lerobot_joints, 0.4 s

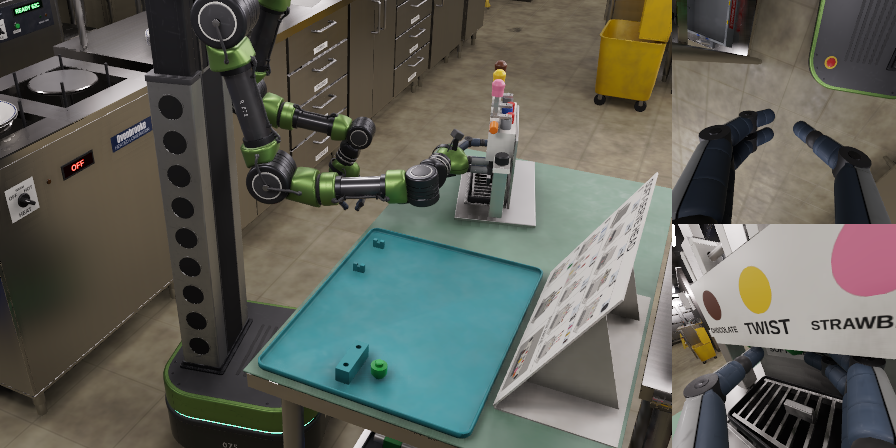R joints -5 7 91 95 -69 10, 650 -5 1005, 83 56 4, 56 -82 -14, 45, tips 0 -31 145, 12 32 147, -12 29 146. L joints 2 -27 109 0 -110 0, 249 226 677, 19 1 -98, -98 -4 -19, 20, tips 0 19 145, 12 -18 147, -12 -18 147. Torso joints 608. Base. Camera 680 -1668 1772, -21 83 -51, 97 24 0
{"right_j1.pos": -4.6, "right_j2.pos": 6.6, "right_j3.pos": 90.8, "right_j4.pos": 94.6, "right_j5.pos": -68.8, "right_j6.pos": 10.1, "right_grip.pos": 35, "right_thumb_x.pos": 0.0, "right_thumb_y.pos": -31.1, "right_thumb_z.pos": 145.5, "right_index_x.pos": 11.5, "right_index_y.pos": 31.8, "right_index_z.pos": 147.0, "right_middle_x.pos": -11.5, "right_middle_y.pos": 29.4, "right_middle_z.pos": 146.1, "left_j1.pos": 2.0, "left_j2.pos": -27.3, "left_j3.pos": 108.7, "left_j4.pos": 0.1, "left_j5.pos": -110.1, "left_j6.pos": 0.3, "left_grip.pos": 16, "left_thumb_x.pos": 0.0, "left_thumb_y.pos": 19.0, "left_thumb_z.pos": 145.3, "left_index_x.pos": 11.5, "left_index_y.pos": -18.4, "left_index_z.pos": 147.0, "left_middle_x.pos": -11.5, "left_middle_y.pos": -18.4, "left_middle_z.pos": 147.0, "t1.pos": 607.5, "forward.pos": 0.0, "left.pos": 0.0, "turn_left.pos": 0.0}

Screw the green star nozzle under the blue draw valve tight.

{"right_j1.pos": -3.2, "right_j2.pos": 4.6, "right_j3.pos": 93.2, "right_j4.pos": 94.5, "right_j5.pos": -70.7, "right_j6.pos": 10.7, "right_grip.pos": 28, "right_thumb_x.pos": 0.0, "right_thumb_y.pos": -31.3, "right_thumb_z.pos": 145.4, "right_index_x.pos": 11.5, "right_index_y.pos": 14.4, "right_index_z.pos": 142.7, "right_middle_x.pos": -11.5, "right_middle_y.pos": 29.6, "right_middle_z.pos": 146.1, "left_j1.pos": 2.0, "left_j2.pos": -27.4, "left_j3.pos": 108.7, "left_j4.pos": 0.0, "left_j5.pos": -110.0, "left_j6.pos": 0.3, "left_grip.pos": 17, "left_thumb_x.pos": 0.0, "left_thumb_y.pos": 19.2, "left_thumb_z.pos": 145.3, "left_index_x.pos": 11.5, "left_index_y.pos": -18.3, "left_index_z.pos": 147.0, "left_middle_x.pos": -11.5, "left_middle_y.pos": -18.3, "left_middle_z.pos": 147.0, "t1.pos": 607.5, "forward.pos": -0.1, "left.pos": 0.0, "turn_left.pos": 0.0}
